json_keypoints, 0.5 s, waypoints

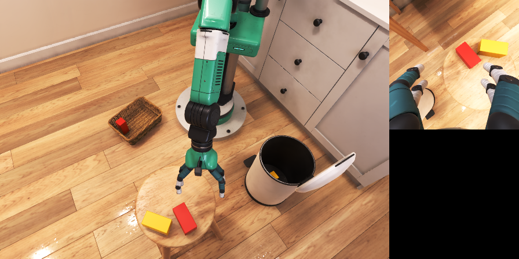R 739 91 587, 48 14 -87, 16 -99 -7, 114, tips 18 -65 147, 18 64 147, -18 64 147, -18 -65 147. Camera 980 121 1300, -52 -12 -84, -26 97 2
{"arm": {"points": [681.6, 74.3, 690.4, 728.9, 156.5, 591.2, 749.8, 24.9, 582.0], "thumb": [18.4, -65.1, 146.8], "index": [18.4, 64.5, 147.0], "middle": [-18.4, 64.2, 146.8], "ring": [-18.4, -64.7, 146.6]}}

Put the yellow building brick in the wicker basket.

{"arm": {"points": [764.9, -55.2, 664.6, 828.1, 30.5, 577.8, 833.3, -101.0, 554.6], "thumb": [18.4, -64.8, 146.9], "index": [18.4, 64.8, 146.9], "middle": [-18.4, 64.5, 146.7], "ring": [-18.4, -65.0, 146.9]}}
